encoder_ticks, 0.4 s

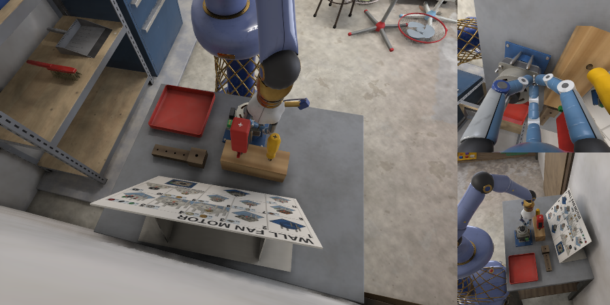R joints -29 41 -2 99 0 49 41, 460 195 108, -13 -10 -99, 96 -25 -10, 6, tips 0 -10 147, 10 6 147, -10 6 147. Torso joints 594. Base. Camera 830 219 688, -41 -14 -90, -23 97 -5
1722,2519,2021,3175,2047,2600,2517,6,0,-10,147,10,6,147,-10,6,147,594,0,0,2048

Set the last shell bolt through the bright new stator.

1723,2518,2021,3176,2047,2600,2516,12,0,-13,147,12,7,147,-12,7,147,594,0,0,2048
